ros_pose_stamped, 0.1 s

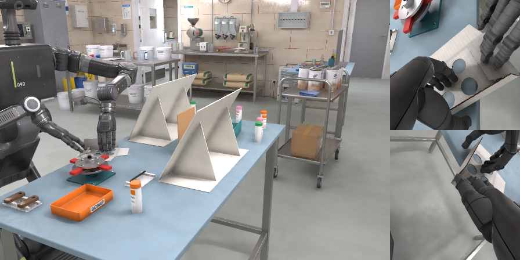R 288 -51 867, -6 -5 -100, 78 62 -8, 29, tips 55 104 74, 27 143 97, 5 153 99, -17 141 103, -40 124 84. L 422 76 882, -9 12 -99, -57 81 15, 61, tips 15 -9 125, 21 -86 125, 4 -84 125, -13 -85 122, -27 -87 109. Base. Camera 1470 -910 1380, -49 82 -30, 86 52 -1
right_pose: {position: {x: 0.2876, y: -0.0509, z: 0.8672}, orientation: {x: -0.437, y: -0.899, z: 0.037, w: 0.015}}
right_gripper: {position: 0.0294}
right_thumb: {thumb_x: 0.0552, thumb_y: 0.1038, thumb_z: 0.0740}
right_index: {index_x: 0.0269, index_y: 0.1431, index_z: 0.0965}
right_middle: {middle_x: 0.0045, middle_y: 0.1534, middle_z: 0.0992}
right_ring: {ring_x: -0.0175, ring_y: 0.1409, ring_z: 0.1025}
right_little: {little_x: -0.0402, little_y: 0.1243, little_z: 0.0838}
left_pose: {position: {x: 0.4218, y: 0.0758, z: 0.8819}, orientation: {x: 0.299, y: -0.951, z: -0.071, w: 0.024}}
left_gripper: {position: 0.0610}
left_thumb: {thumb_x: 0.0150, thumb_y: -0.0090, thumb_z: 0.1246}
left_index: {index_x: 0.0209, index_y: -0.0857, index_z: 0.1251}
left_middle: {middle_x: 0.0036, middle_y: -0.0843, middle_z: 0.1252}
left_ring: {ring_x: -0.0127, ring_y: -0.0849, ring_z: 0.1216}
left_little: {little_x: -0.0274, little_y: -0.0870, little_z: 0.1088}
base: {forward: 0.0000, left: 0.0000, turn_left: 0.000}

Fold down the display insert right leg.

right_pose: {position: {x: 0.2891, y: -0.0498, z: 0.8627}, orientation: {x: -0.437, y: -0.899, z: 0.038, w: 0.016}}
right_gripper: {position: 0.0303}
right_thumb: {thumb_x: 0.0552, thumb_y: 0.1038, thumb_z: 0.0739}
right_index: {index_x: 0.0269, index_y: 0.1432, index_z: 0.0964}
right_middle: {middle_x: 0.0045, middle_y: 0.1554, middle_z: 0.0972}
right_ring: {ring_x: -0.0181, ring_y: 0.1447, ring_z: 0.0976}
right_little: {little_x: -0.0407, little_y: 0.1247, little_z: 0.0838}
left_pose: {position: {x: 0.4204, y: 0.0780, z: 0.8746}, orientation: {x: 0.299, y: -0.950, z: -0.083, w: 0.027}}
left_gripper: {position: 0.0631}
left_thumb: {thumb_x: 0.0147, thumb_y: -0.0089, thumb_z: 0.1242}
left_index: {index_x: 0.0209, index_y: -0.0886, index_z: 0.1261}
left_middle: {middle_x: 0.0032, middle_y: -0.0852, middle_z: 0.1255}
left_ring: {ring_x: -0.0127, ring_y: -0.0851, ring_z: 0.1216}
base: {forward: 0.0000, left: 0.0001, turn_left: 0.000}
